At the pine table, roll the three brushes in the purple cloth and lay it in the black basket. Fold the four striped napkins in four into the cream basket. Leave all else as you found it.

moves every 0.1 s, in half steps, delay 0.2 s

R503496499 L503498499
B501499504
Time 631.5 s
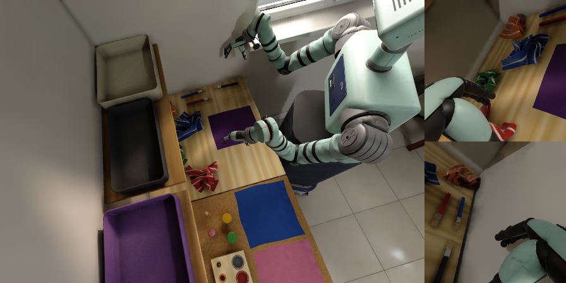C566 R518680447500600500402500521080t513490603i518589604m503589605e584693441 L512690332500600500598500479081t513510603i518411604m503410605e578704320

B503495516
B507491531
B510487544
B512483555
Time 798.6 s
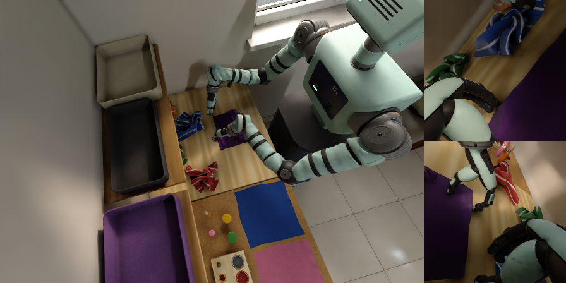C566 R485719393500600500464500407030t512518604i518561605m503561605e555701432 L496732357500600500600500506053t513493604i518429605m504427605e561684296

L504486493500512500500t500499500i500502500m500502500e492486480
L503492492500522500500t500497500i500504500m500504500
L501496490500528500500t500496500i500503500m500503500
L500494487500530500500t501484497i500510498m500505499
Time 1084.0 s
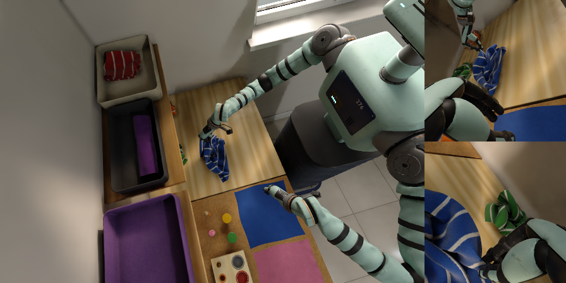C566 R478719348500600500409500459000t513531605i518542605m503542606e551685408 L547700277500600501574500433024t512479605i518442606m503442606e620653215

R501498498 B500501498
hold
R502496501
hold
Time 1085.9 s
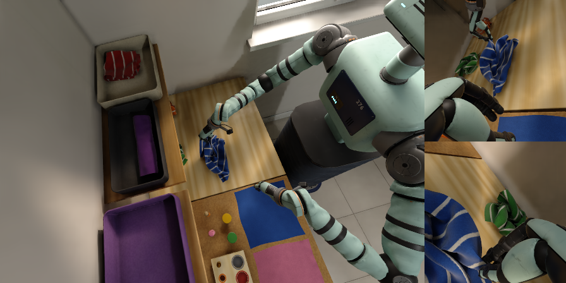C566 R478718348500600500409500460000t513531605i518542605m503542606e551685408 L538704282500600501584500447027t512480605i518441606m503441606e612661219

L456520531499470502500
L456520529499470502500
L455520527499468502500
L456520525499468502500
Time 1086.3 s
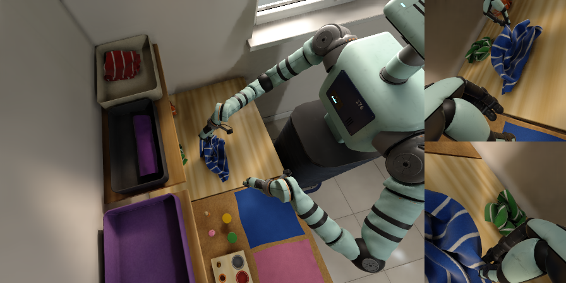C566 R478718348500600500409500460000t513531605i518542605m503542606e552685408 L529709288500600500593500464028t512481605i518441606m503440606e603671228

L458520524499468502500
L460522524500468500500
L460522524500468500500
L458520524499468502500
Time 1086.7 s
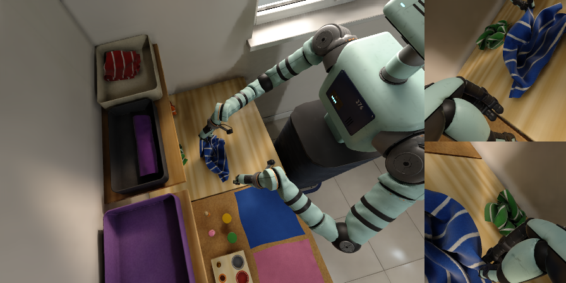C566 R478718348500600500409500460000t513531605i518542605m503542606e552685408 L518715294500600500600500490028t512481605i518441606m503440606e595679239

L458520524499468502500
L456520523497466501500
L456520523497466501500
L461520521499470502500
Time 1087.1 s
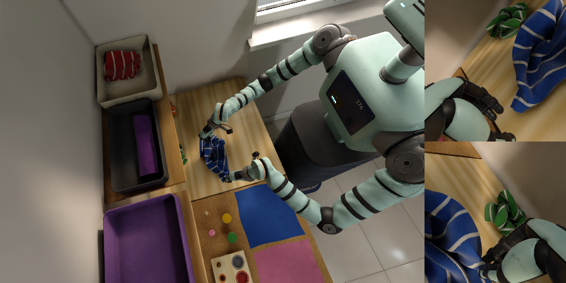C566 R478718348500600500409500460000t513531605i518542605m503542606e552685408 L508720299501600500599499515028t512481605i518440606m503440606e588684252

L477510513499482502500
hold
hold
hold
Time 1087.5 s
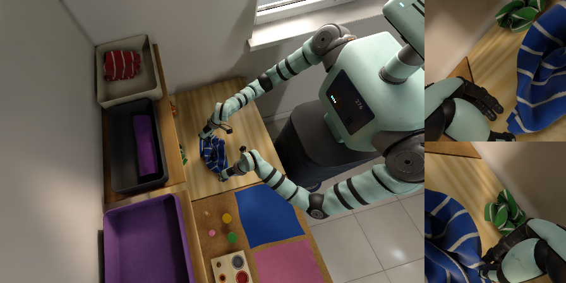C566 R477719349500600500409500460000t513531605i518542605m503542606e552685408 L501724303501600500595500532028t512481605i518440606m503440606e582686264

L503498499
hold
hold
hold
hold
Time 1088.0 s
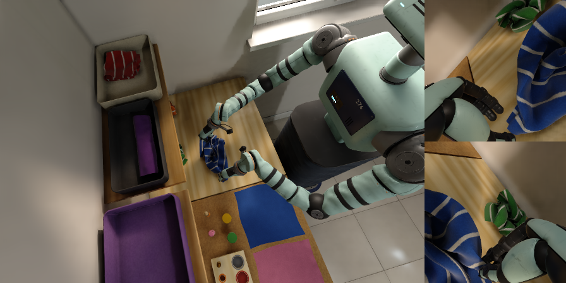C566 R478718349500600500409500460000t513531605i518542605m503542606e552685408 L501724303500600499595500532028t512481605i518440606m503440606e582686264

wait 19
L496506501500492500500
L489516501500484500500
L487520500500482500500
L489520501500484500500
L496518501499490502500
